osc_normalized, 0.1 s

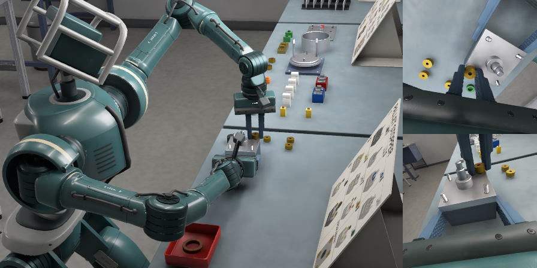R 398 218 28, -4 95 -29, 100 5 0, 84. L 426 282 72, 0 0 -100, -96 -29 0, 20. Base. Camera 798 -1342 943, -28 84 -46, 96 28 -7

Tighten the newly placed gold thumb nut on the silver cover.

[0.000, 0.000, 0.000, 0.000, 0.000, 0.000, -0.34, 0.000, 0.000, 0.000, 0.000, 0.000, -0.198, 1.00, 0.000, 0.000, 0.000]
